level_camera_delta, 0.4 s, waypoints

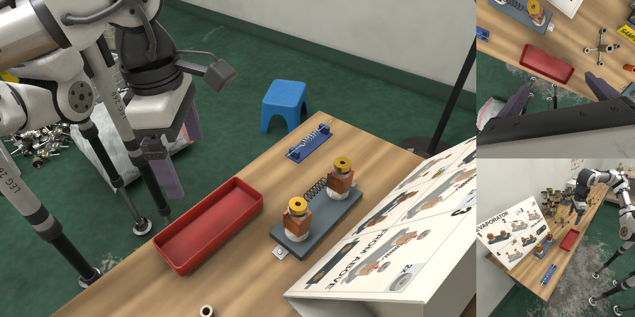R -107 314 328, 6 100 -6, -12 -5 -99, 110. Camera 527, -7 70 71, 99 10 0

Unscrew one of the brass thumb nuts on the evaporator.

R608500562502550490500
